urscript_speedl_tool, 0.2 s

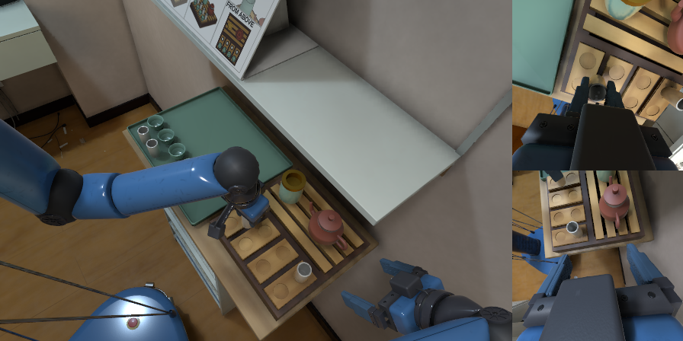R 240 614 174, -38 76 52, 81 0 59, 94. L 17 673 337, 12 98 13, 73 0 -68, 29. Base. Camera 778, 4 83 56, 100 -5 0

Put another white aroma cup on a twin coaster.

speedl(in_tool([0.000, 0.000, 0.000, 0.00, 0.00, 0.00]), a=5) # right
rq_move(0) # right
speedl(in_tool([0.020, 0.181, -0.003, -0.06, 0.01, 0.36]), a=5) # left
rq_move(183) # left
set_base([0.000, 0.000, 0.00])
